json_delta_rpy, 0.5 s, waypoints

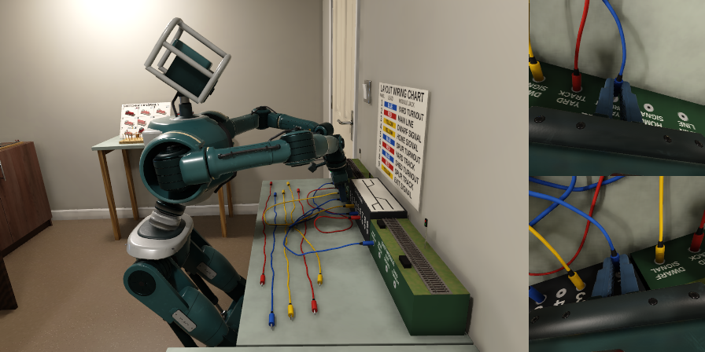R 519 132 51, 20 17 -96, 0 98 17, 11. L 518 315 50, 21 -9 -97, -1 100 -9, 11. Base. Camera 324 -1049 508, -6 95 -30, 100 5 -5

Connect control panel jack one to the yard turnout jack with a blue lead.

{"right": {"position": {"x": 13.1, "y": 0.1, "z": -1.9}, "rotation": {"roll": 0.0, "pitch": -0.1, "yaw": -0.1}, "grip": 0.00}, "left": {"position": {"x": 12.1, "y": -0.2, "z": -2.9}, "rotation": {"roll": 0.0, "pitch": -0.1, "yaw": 0.0}, "grip": 0.00}, "base": {"forward": -0.3, "left": 0.0, "turn_left": 0.0}}
